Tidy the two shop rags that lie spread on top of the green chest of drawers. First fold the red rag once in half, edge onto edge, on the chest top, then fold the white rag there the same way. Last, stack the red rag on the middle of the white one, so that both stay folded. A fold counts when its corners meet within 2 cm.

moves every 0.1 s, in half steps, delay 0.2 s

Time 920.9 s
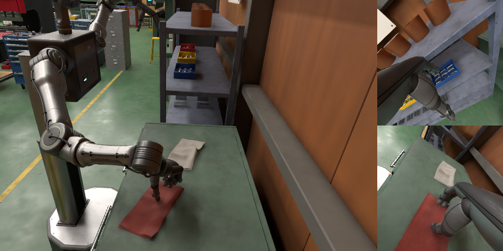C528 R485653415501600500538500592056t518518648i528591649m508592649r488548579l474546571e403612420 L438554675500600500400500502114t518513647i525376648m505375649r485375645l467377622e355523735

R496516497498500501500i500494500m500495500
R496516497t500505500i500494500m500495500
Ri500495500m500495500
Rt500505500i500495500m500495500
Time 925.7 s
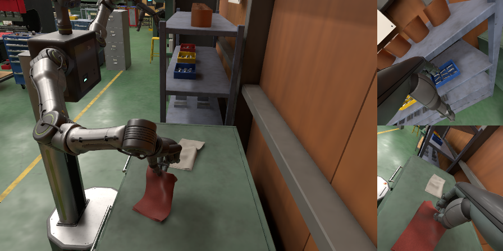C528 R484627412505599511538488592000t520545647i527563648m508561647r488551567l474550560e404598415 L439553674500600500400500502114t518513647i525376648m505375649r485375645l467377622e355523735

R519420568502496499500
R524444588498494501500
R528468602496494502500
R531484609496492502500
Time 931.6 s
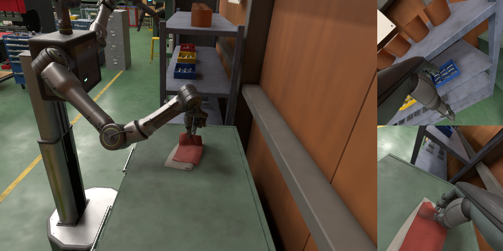C528 R509640492499600496530504595000t520545647i528563648m508561647r488551567l474550560e435628459 L439554675500600500400500502114t518513647i525376648m505375649r485375645l467377622e355524735

hold
hold
R498498496
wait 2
R497498499
hold
R496494495
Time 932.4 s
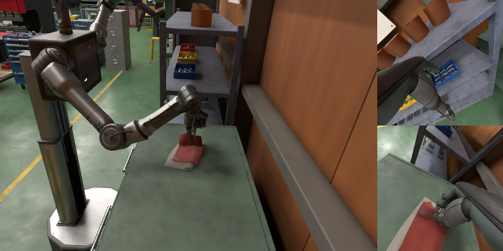C528 R509641492499600496530504595000t520545647i528563648m508561647r488551567l474550560e434628459 L439554675500600500400500502114t518513647i525376648m505375649r485375645l467377622e355524735

R492486488502500499500
R488472475504500498500
R484456461505500497500
R480444448506500499500
R476434440508500498500
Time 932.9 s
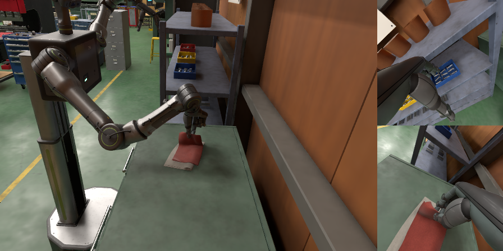C528 R509638490500600497530503595000t520545647i528563648m508561647r488551567l474550560e434627457 L439554675500600500400500502114t518513647i525376648m505375649r485375645l467377622e355524735

R475430437508500498500
R474428435508500498500
R474428435508500498500
R474430435508500498500
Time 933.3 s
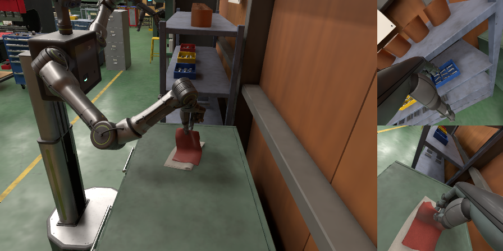C528 R505627480501600502530498595000t520545647i528563648m508561647r488551567l474550560e431620447 L439554674500600500400500502114t518513647i525376648m505375649r485375645l467377622e355524735

R471430434506500499500
R471432434506500499500
R468436431506500499500
R466446428
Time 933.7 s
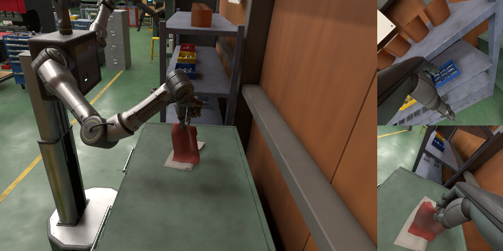C528 R501616469502600506530494595000t520545647i528563648m508561647r488551567l474550560e427611437 L439554674500600500400500502114t518513647i525376648m505375649r485375645l467377622e355524735

R465458426504500498500
R466472432
R472482445
R479490461
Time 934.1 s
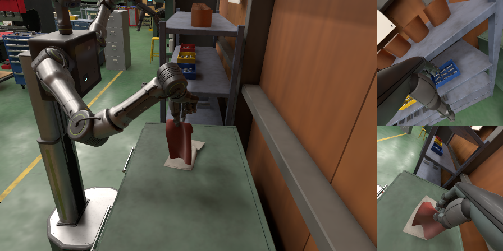C528 R496607458503600509530491595000t520545647i528563648m508561647r488551567l474550560e422603429 L439553674500600500400500502114t518513647i525376648m505375649r485375645l467377622e355524735

R487494477
hold
hold
hold
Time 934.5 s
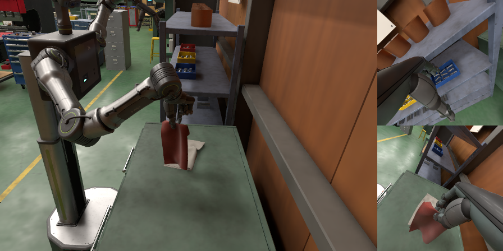C528 R493606451503600509530490595000t520545647i528563648m508561647r488551567l474550560e417599424 L439553674500600500400500502114t518513647i525376648m505375649r485375645l467377622e355524735

hold
hold
R496496502
hold
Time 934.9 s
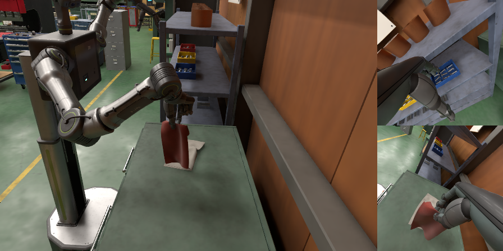C528 R493606451503600509530491595000t520545647i528563648m508561647r488551567l474550560e417599424 L439553674500600500400500502114t518513647i525376648m505375649r485375645l467377622e354523735

hold
R496498502
hold
hold
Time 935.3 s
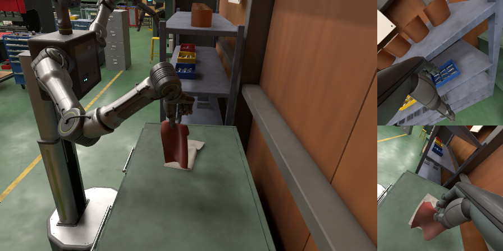C528 R493606451503600509530491595000t520545647i528563648m508561647r488551567l474550560e417599424 L439553674500600500400500502114t518513647i525376648m505375649r485375645l467377622e355523735

hold
hold
hold
hold
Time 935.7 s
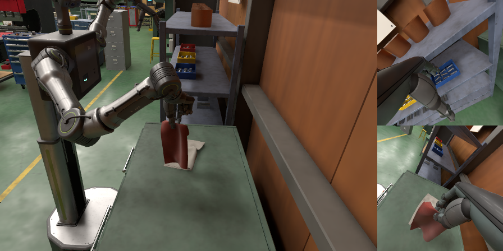C528 R492606451503600509530491595000t520545647i528563648m508561647r488551567l474550560e417599424 L439553674500600500400500502114t518513647i525376648m505375649r485375645l467377622e355524735

hold
hold
hold
hold
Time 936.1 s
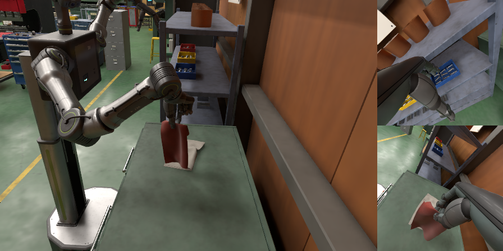C528 R492606451503600509530491595000t520545647i528563648m508561647r488551567l474550560e417599424 L439553674500600500400500502114t518513647i525376648m505375649r485375645l467377622e355524735

hold
hold
hold
hold
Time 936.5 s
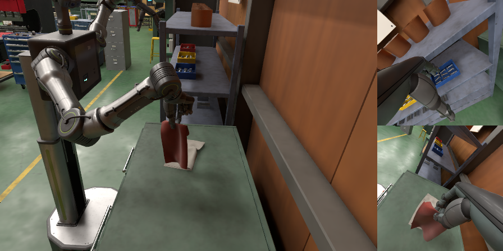C528 R492606451503600509530491595000t520545647i528563648m508561647r488551567l474550560e417599424 L439553674500600500400500502114t518513647i525376648m505375649r485375645l467377622e355524735

hold
hold
hold
hold
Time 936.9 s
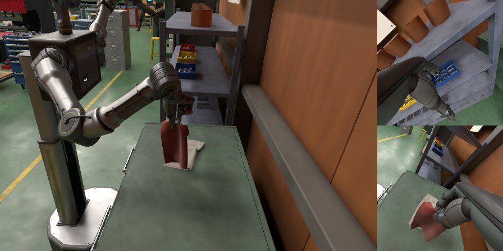C528 R492606451503600509530491595000t520545647i528563648m508561647r488551567l474550560e417599424 L439553674500600500400500502114t518513647i525376648m505375649r485375645l467377622e355524735

R497508504498500501500
R500518509496500502500
R504534522495500503500
R511544537492500502500
R515550550492500502500
R519552560492500502500
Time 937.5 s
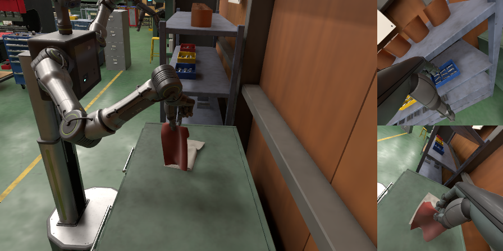C528 R493609453502600507530493595000t520545647i528563648m508561647r488551567l474550560e418601425 L439553674500600500400500502114t518513647i525376648m505375649r485375645l467377622e355523735

R521550563492500502500
R521552563
R522552560494500501500
R521554559
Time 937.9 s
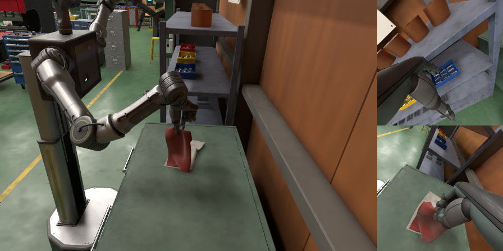C528 R497619462500600502530498595000t520545647i528563648m508561647r488551567l474550560e422609431 L439554674500600500400500502114t518513647i525376648m505375649r485375645l467377622e354523735

R521554559494500501500
R520554557
R520554557496500500500
R521556554496500502500
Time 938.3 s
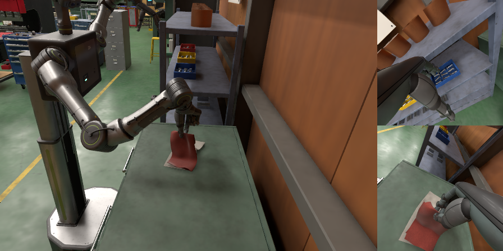C528 R501628472500600499530501595000t520545647i528563648m508561647r488551567l474550560e426617439 L439554674500600500400500502114t518513647i525376648m505375649r485375645l467377622e354523735

R519552551
R517548545
R512536534
R507526523499500498500
